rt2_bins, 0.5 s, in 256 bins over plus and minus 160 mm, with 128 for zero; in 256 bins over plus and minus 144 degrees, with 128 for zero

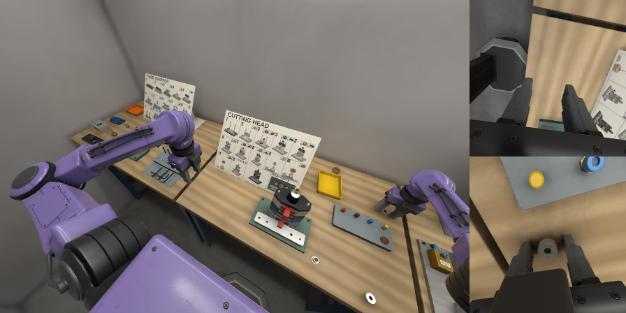R 666 -375 20, 0 0 -100, 8 100 0, 46. L 335 334 200, 0 0 -100, 100 0 0, 42. Base. Camera 120 39 654, 59 33 -73, 49 -87 0

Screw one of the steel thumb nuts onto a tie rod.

0 128 128 130 128 128 128 220 128 128 128 128 128 128 141 128 128 128
